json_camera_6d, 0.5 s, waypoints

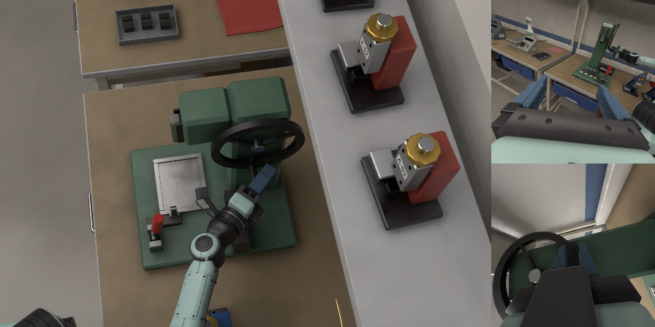R 49 24 1438, 57 -71 41, -11 42 90, 24. L -719 65 1326, 82 -39 43, 55 76 -36, 94. Camera 2413, 3 -42 -91
{"right": {"position": [0.049, 0.024, 1.438], "rotation": [0.812, 0.561, -0.162, -0.113, 0.424, 0.898], "gripper": 0.024}, "left": {"position": [-0.719, 0.065, 1.326], "rotation": [0.185, -0.523, -0.832, 0.547, 0.758, -0.355], "gripper": 0.094}}

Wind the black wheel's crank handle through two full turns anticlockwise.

{"right": {"position": [0.142, -0.012, 1.394], "rotation": [0.810, 0.562, -0.165, -0.113, 0.426, 0.898], "gripper": 0.023}, "left": {"position": [-0.718, 0.065, 1.326], "rotation": [0.185, -0.523, -0.832, 0.547, 0.758, -0.355], "gripper": 0.094}}
